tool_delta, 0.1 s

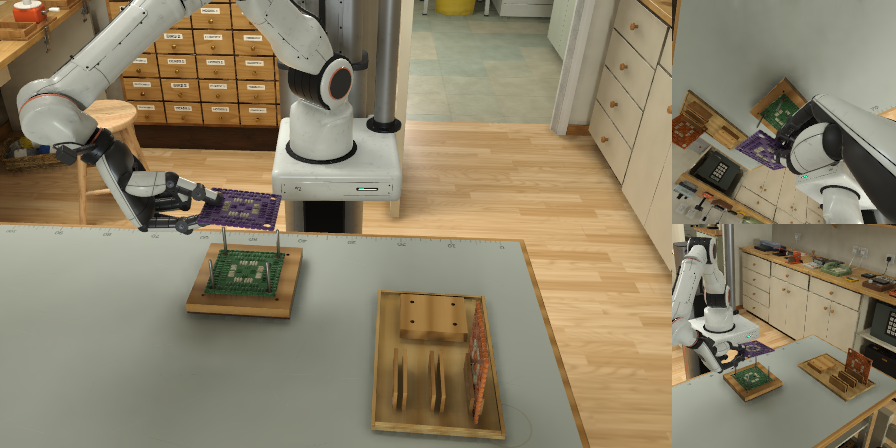R -210 600 941, 99 13 7, -12 99 -5, 1, tips 21 55 177, 34 77 178, 9 79 177, -14 61 79, -31 60 72. Base. Camera 772, 0 56 83, 100 -1 0

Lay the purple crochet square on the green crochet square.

R493531505502503507499t504520493i497488495m499491495r499500500l501500500 B500500500
